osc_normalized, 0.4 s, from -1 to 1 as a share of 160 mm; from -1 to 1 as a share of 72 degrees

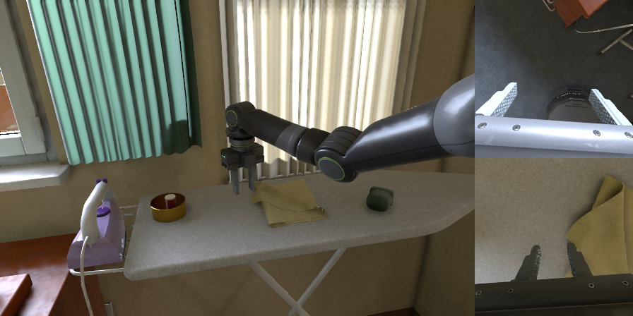R 654 -426 941, 0 0 -100, -46 -89 0, 40. L 641 234 896, 0 0 -100, 0 -100 0, 110. Camera 193 231 1342, 55 -75 -36, -82 -57 -5

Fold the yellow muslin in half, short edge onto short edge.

[-0.003, -0.015, -0.015, 0.001, 0.003, 0.018, 0.28, 0.000, 0.000, 0.000, 0.000, 0.000, 0.000, -1.00]
